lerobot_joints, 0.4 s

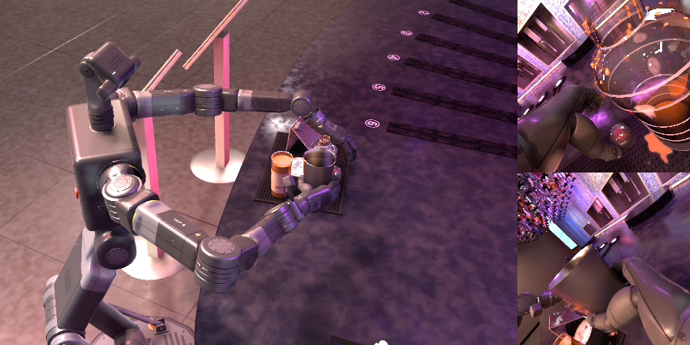R joints 97 65 -114 109 -47 -16 -141, 554 -177 1180, 33 93 -16, 94 -33 4, 65, tips 17 7 124, 20 88 125, 3 87 125, -13 86 122, -28 84 109. L joints 83 6 -74 33 86 -47 -17, 719 23 1074, 14 -11 -98, -77 61 -18, 80, tips 15 1 125, 21 -94 126, 4 -94 125, -12 -95 122, -27 -96 106. Torso joints 392. Camera -56 -1394 2239, 27 75 -61, 95 -31 3
{"right_j1.pos": 97.4, "right_j2.pos": 64.5, "right_j3.pos": -113.9, "right_j4.pos": 109.1, "right_j5.pos": -46.8, "right_j6.pos": -15.8, "right_j7.pos": -141.2, "right_grip.pos": 68, "right_thumb_x.pos": 17.3, "right_thumb_y.pos": 7.1, "right_thumb_z.pos": 123.9, "right_index_x.pos": 20.5, "right_index_y.pos": 87.8, "right_index_z.pos": 125.1, "right_middle_x.pos": 3.4, "right_middle_y.pos": 86.6, "right_middle_z.pos": 125.3, "right_ring_x.pos": -13.0, "right_ring_y.pos": 86.3, "right_ring_z.pos": 121.5, "right_little_x.pos": -27.9, "right_little_y.pos": 83.7, "right_little_z.pos": 109.0, "left_j1.pos": 83.2, "left_j2.pos": 5.6, "left_j3.pos": -73.5, "left_j4.pos": 32.7, "left_j5.pos": 85.7, "left_j6.pos": -46.5, "left_j7.pos": -17.3, "left_grip.pos": 83, "left_thumb_x.pos": 14.7, "left_thumb_y.pos": 0.5, "left_thumb_z.pos": 124.6, "left_index_x.pos": 21.0, "left_index_y.pos": -94.2, "left_index_z.pos": 125.5, "left_middle_x.pos": 4.1, "left_middle_y.pos": -94.2, "left_middle_z.pos": 125.3, "left_ring_x.pos": -12.4, "left_ring_y.pos": -94.8, "left_ring_z.pos": 121.6, "left_little_x.pos": -27.4, "left_little_y.pos": -95.8, "left_little_z.pos": 106.5, "t1.pos": 392.3}

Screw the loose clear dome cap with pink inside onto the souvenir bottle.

{"right_j1.pos": 97.9, "right_j2.pos": 64.4, "right_j3.pos": -114.3, "right_j4.pos": 109.2, "right_j5.pos": -46.2, "right_j6.pos": -15.9, "right_j7.pos": -141.5, "right_grip.pos": 53, "right_thumb_x.pos": 18.6, "right_thumb_y.pos": 53.0, "right_thumb_z.pos": 112.8, "right_index_x.pos": 20.6, "right_index_y.pos": 60.8, "right_index_z.pos": 122.1, "right_middle_x.pos": 3.9, "right_middle_y.pos": 72.2, "right_middle_z.pos": 123.2, "right_ring_x.pos": -12.0, "right_ring_y.pos": 80.7, "right_ring_z.pos": 120.9, "right_little_x.pos": -27.7, "right_little_y.pos": 80.6, "right_little_z.pos": 109.4, "left_j1.pos": 83.2, "left_j2.pos": 5.8, "left_j3.pos": -73.5, "left_j4.pos": 32.9, "left_j5.pos": 85.7, "left_j6.pos": -46.6, "left_j7.pos": -17.3, "left_grip.pos": 83, "left_thumb_x.pos": 14.8, "left_thumb_y.pos": 0.7, "left_thumb_z.pos": 124.5, "left_index_x.pos": 21.0, "left_index_y.pos": -94.4, "left_index_z.pos": 125.5, "left_middle_x.pos": 4.1, "left_middle_y.pos": -94.0, "left_middle_z.pos": 125.3, "left_ring_x.pos": -12.5, "left_ring_y.pos": -95.3, "left_ring_z.pos": 121.6, "left_little_x.pos": -27.2, "left_little_y.pos": -96.2, "left_little_z.pos": 107.1, "t1.pos": 392.3}
